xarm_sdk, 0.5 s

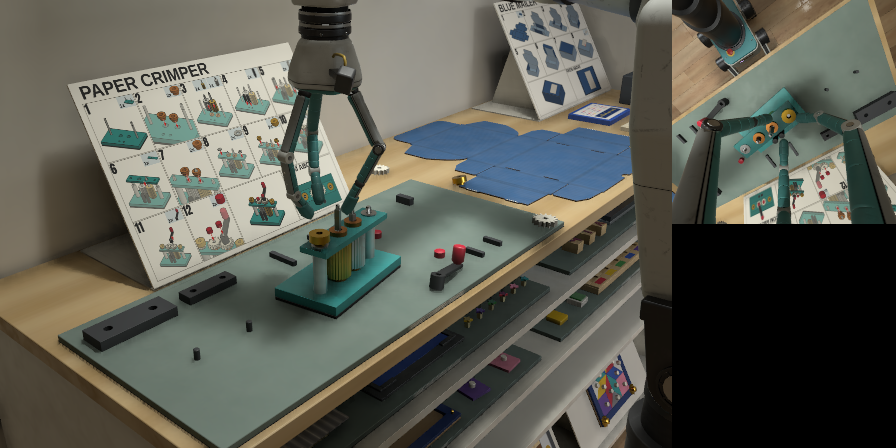R 437 97 146, 1 2 -100, 87 50 1, 42, tips 0 -27 199, 24 13 200, -24 14 200. Base. Camera -152 692 485, 63 -66 -40, -72 -69 -1
arm.set_servo_cartesian([436.7, 97.0, 145.7, 179.2, -0.7, 119.7])
arm.set_gripper_position(203)
arm.move_thumb(0.0, -26.9, 199.2)
arm.move_index(24.2, 13.4, 199.6)
arm.move_middle(-23.8, 13.5, 199.8)
base.move(0.0, 0.0, 0.0)

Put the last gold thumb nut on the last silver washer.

arm.set_servo_cartesian([472.1, -28.1, 157.7, 181.8, -4.5, 134.5])
arm.set_gripper_position(202)
arm.move_index(24.3, 13.2, 199.5)
arm.move_middle(-23.8, 13.4, 199.9)
base.move(0.0, -0.1, 0.0)
